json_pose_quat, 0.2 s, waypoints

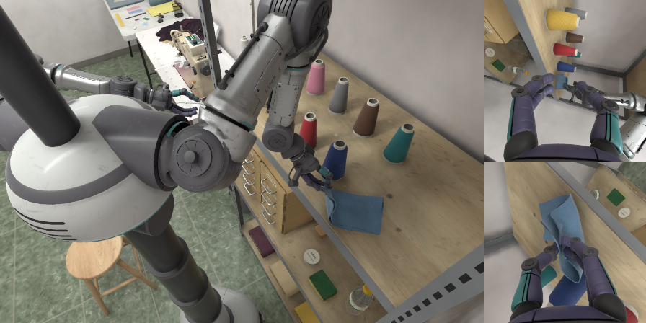R 191 -357 74, -6 -63 -77, 8 77 -64, 0, tips 0 -9 97, 8 0 98, -8 2 97. L 303 -4 153, 28 -91 -31, 10 -30 95, 25, tips 0 19 96, 8 -18 97, -8 -18 97. Camera -204 -333 613, 59 25 -77, 30 -95 -8
{"right": {"position": [0.191, -0.357, 0.074], "rotation": [0.015, -0.050, -0.940, 0.339], "gripper": 0.000, "thumb": [0.000, -0.009, 0.097], "index": [0.008, 0.000, 0.098], "middle": [-0.008, 0.002, 0.097]}, "left": {"position": [0.303, -0.004, 0.153], "rotation": [0.580, 0.800, 0.124, 0.086], "gripper": 0.025, "thumb": [0.000, 0.019, 0.096], "index": [0.008, -0.018, 0.097], "middle": [-0.008, -0.018, 0.097]}}

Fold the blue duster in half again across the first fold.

{"right": {"position": [0.189, -0.374, 0.079], "rotation": [0.013, -0.046, -0.963, 0.266], "thumb": [0.000, 0.025, 0.065], "index": [0.008, -0.028, 0.073], "middle": [-0.008, -0.025, 0.076]}, "left": {"position": [0.303, -0.004, 0.152], "rotation": [0.581, 0.800, 0.124, 0.084], "gripper": 0.026}}
